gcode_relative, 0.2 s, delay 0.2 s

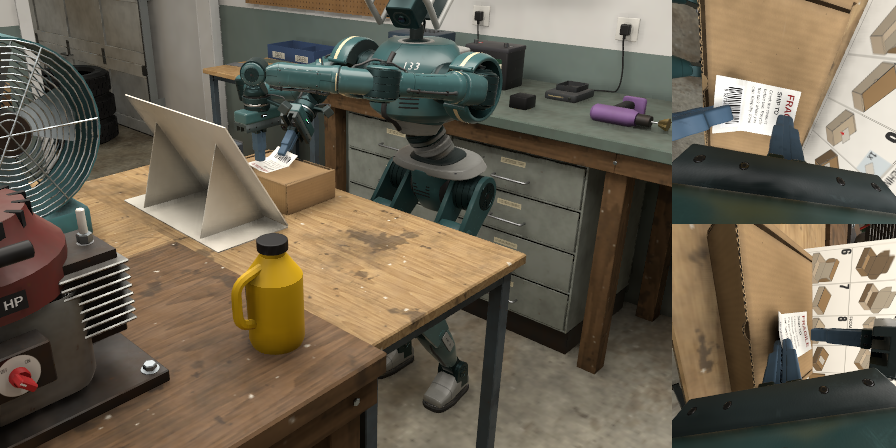R 460 -79 95, 76 24 -60, 57 18 80, 0. L 543 -71 107, 0 0 -100, 100 2 0, 0. Base. Camera 1565 1236 637, -64 -65 -40, -71 70 -1

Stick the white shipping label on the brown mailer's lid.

T1 G91 G1 X0.0 Y0.0 Z0.0 A0.0 B0.0 C0.0 S0.0
T2 G91 G1 X0.1 Y-0.1 Z-11.6 A0.0 B0.0 C0.0 S0.2
